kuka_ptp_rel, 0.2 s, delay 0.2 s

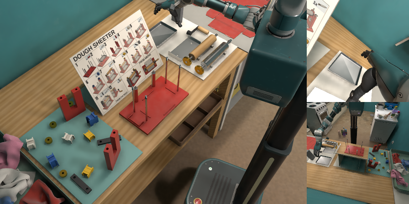R joints 14 46 -4 88 34 -65 20, 561 -431 138, 0 0 -100, 96 -28 0, 96, tips 15 -32 110, 21 125 111, 4 127 111, -13 126 109, -29 121 89. Torso joints 840. Base. Camera 84 819 1220, 24 -55 -80, -91 -41 0

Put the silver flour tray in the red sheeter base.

PTP_REL {A1 3.21, A2 -2.42, A3 -1.79, A4 -6.74, A5 -0.86, A6 3.53, A7 -2.16}
SET_thumb({thumb_x 0.0, thumb_y -1.0, thumb_z 0.1})
SET_index({index_x -0.1, index_y -1.2, index_z -0.3})
SET_middle({middle_x 0.0, middle_y -0.8, middle_z 2.6})
